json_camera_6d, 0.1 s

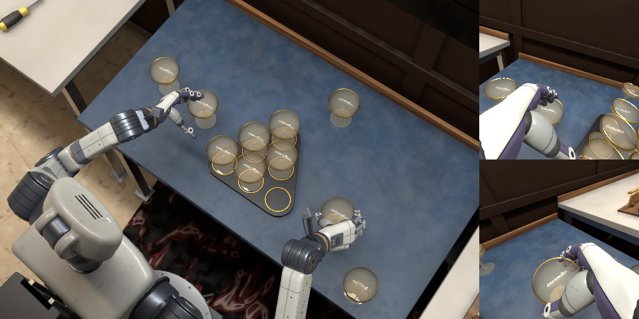R 255 144 1729, 4 -36 93, 100 -1 -5, 80, tips 16 -1 125, 21 95 125, 4 93 125, -13 89 121, -27 90 109. L -119 -123 1822, 76 32 56, -10 92 -38, 96, tips 15 13 123, 21 -106 124, 4 -106 126, -13 -106 122, -28 -101 104. Base. Camera 2560, -5 -38 -92
{"right": {"position": [0.255, 0.144, 1.729], "rotation": [-0.031, -0.934, -0.356, 0.999, -0.014, -0.051], "gripper": 0.080, "thumb": [0.016, -0.001, 0.125], "index": [0.021, 0.095, 0.125], "middle": [0.004, 0.093, 0.125], "ring": [-0.013, 0.089, 0.121], "little": [-0.027, 0.090, 0.109]}, "left": {"position": [-0.119, -0.123, 1.822], "rotation": [0.636, -0.229, -0.737, -0.104, 0.921, -0.376], "gripper": 0.096, "thumb": [0.015, 0.013, 0.123], "index": [0.021, -0.106, 0.124], "middle": [0.004, -0.106, 0.126], "ring": [-0.013, -0.106, 0.122], "little": [-0.028, -0.101, 0.104]}, "base": [0.000, 0.000, 0.000]}

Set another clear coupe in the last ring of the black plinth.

{"right": {"position": [0.206, 0.119, 1.737], "rotation": [-0.113, -0.928, -0.354, 0.993, -0.118, -0.009], "gripper": 0.065, "thumb": [0.017, 0.010, 0.126], "index": [0.021, 0.085, 0.126], "middle": [0.004, 0.091, 0.125], "ring": [-0.013, 0.089, 0.122], "little": [-0.027, 0.090, 0.109]}, "left": {"position": [-0.135, -0.150, 1.841], "rotation": [0.634, -0.281, -0.721, -0.029, 0.922, -0.385], "gripper": 0.096, "thumb": [0.015, 0.013, 0.123], "index": [0.021, -0.106, 0.124], "middle": [0.004, -0.106, 0.126], "ring": [-0.013, -0.106, 0.122], "little": [-0.028, -0.104, 0.103]}, "base": [0.000, 0.000, 0.000]}
